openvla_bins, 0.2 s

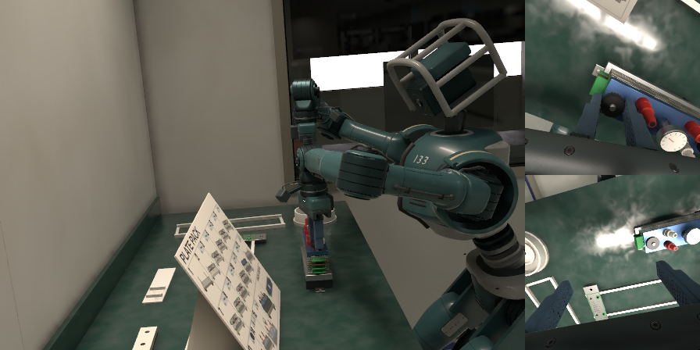R 131 -30 1612, 8 97 21, -1 22 -98, 110. L 132 163 1396, 8 97 22, -24 -19 95, 29. Base. Camera 1365, -8 -97 -21

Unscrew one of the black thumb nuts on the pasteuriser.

128 128 128 128 128 128 255 128 128 128 121 45 110 0 128 128 128
